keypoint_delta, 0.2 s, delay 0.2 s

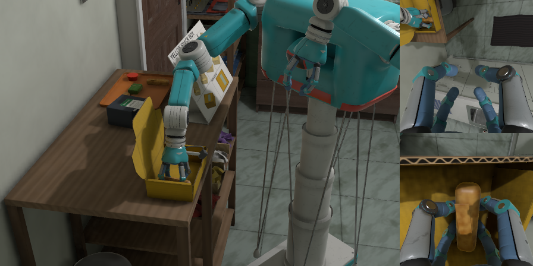R -97 934 1281, -6 96 -27, -83 -20 -52, 31, tips 0 -22 122, 23 0 122, 0 22 122, -22 0 122. L 234 560 1181, -33 94 -11, 81 34 48, 38, tips 0 26 123, 26 0 123, 0 -25 123, -26 0 123. Base. Camera 953, -1 51 86, 100 2 0

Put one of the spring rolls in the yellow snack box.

R500497501503501502495499497t500498500i502500500m500502500r497500500 L499500499505502503497499499t500499500i500500500m500500500r500500500 B500500500
